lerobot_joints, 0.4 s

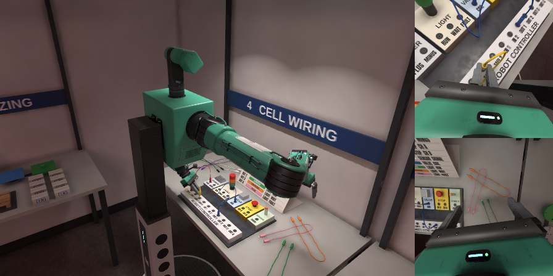R joints 72 95 -92 127 70 -54 25, 435 -456 337, 34 8 -94, 22 -98 0, 110. L joints 22 53 -104 123 -23 -39 57, 215 104 86, 33 -55 -77, -86 -51 0, 11. Torso joints 880. Base. Camera -509 -1103 1089, 50 76 -42, 83 -55 -1
{"right_j1.pos": 71.7, "right_j2.pos": 94.9, "right_j3.pos": -91.7, "right_j4.pos": 126.9, "right_j5.pos": 70.0, "right_j6.pos": -54.1, "right_j7.pos": 24.9, "right_grip.pos": 100, "left_j1.pos": 22.4, "left_j2.pos": 52.5, "left_j3.pos": -103.8, "left_j4.pos": 123.1, "left_j5.pos": -23.1, "left_j6.pos": -39.4, "left_j7.pos": 56.6, "left_grip.pos": 10, "t1.pos": 880.2, "forward.pos": 0.0, "left.pos": 0.0, "turn_left.pos": 0.0}

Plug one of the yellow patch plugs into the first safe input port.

{"right_j1.pos": 71.7, "right_j2.pos": 94.9, "right_j3.pos": -91.7, "right_j4.pos": 126.9, "right_j5.pos": 70.0, "right_j6.pos": -54.1, "right_j7.pos": 24.9, "right_grip.pos": 100, "left_j1.pos": 21.6, "left_j2.pos": 51.9, "left_j3.pos": -103.2, "left_j4.pos": 121.3, "left_j5.pos": -23.8, "left_j6.pos": -38.4, "left_j7.pos": 57.1, "left_grip.pos": 0, "t1.pos": 880.2, "forward.pos": -0.1, "left.pos": 0.1, "turn_left.pos": 0.0}
